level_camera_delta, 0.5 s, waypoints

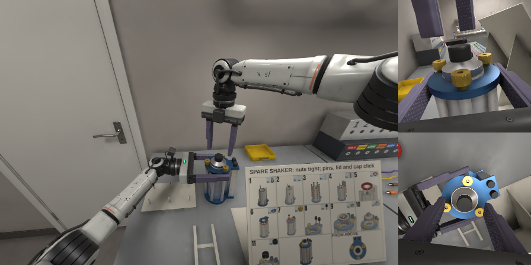R 75 289 402, 0 100 0, 87 0 -49, 68. L 95 373 398, 100 0 1, 1 0 -100, 100. Base. Camera 537, 0 48 88, 100 0 0

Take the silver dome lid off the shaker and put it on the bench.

R500535501 L500500500501500500490 B500500500
